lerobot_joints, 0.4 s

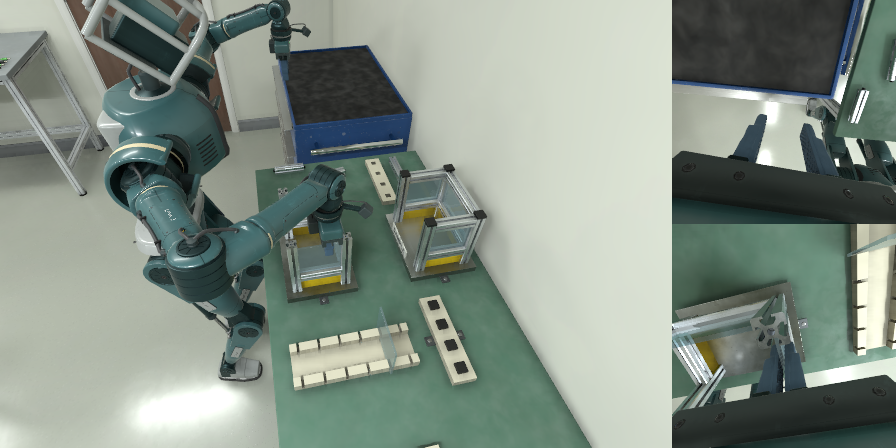R joints 111 61 -111 114 -82 84 44, 412 -276 162, 0 0 -100, 12 -99 0, 5. L joints 85 95 -62 113 99 -111 18, 312 467 260, 1 2 -100, -2 -100 -2, 43. Torso joints 433. Base. Camera 382 -852 857, 6 69 -73, 100 -8 0
{"right_j1.pos": 110.7, "right_j2.pos": 61.5, "right_j3.pos": -110.9, "right_j4.pos": 114.0, "right_j5.pos": -82.2, "right_j6.pos": 83.8, "right_j7.pos": 43.6, "right_grip.pos": 4, "left_j1.pos": 84.5, "left_j2.pos": 95.0, "left_j3.pos": -61.7, "left_j4.pos": 112.7, "left_j5.pos": 98.7, "left_j6.pos": -110.8, "left_j7.pos": 18.4, "left_grip.pos": 39, "t1.pos": 433.5, "forward.pos": 0.0, "left.pos": 0.0, "turn_left.pos": 0.0}

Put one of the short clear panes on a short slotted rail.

{"right_j1.pos": 110.7, "right_j2.pos": 61.5, "right_j3.pos": -110.9, "right_j4.pos": 114.0, "right_j5.pos": -82.2, "right_j6.pos": 83.8, "right_j7.pos": 43.6, "right_grip.pos": 20, "left_j1.pos": 84.5, "left_j2.pos": 95.0, "left_j3.pos": -61.7, "left_j4.pos": 112.7, "left_j5.pos": 98.7, "left_j6.pos": -110.8, "left_j7.pos": 18.4, "left_grip.pos": 39, "t1.pos": 433.5, "forward.pos": 0.0, "left.pos": 0.0, "turn_left.pos": 0.0}
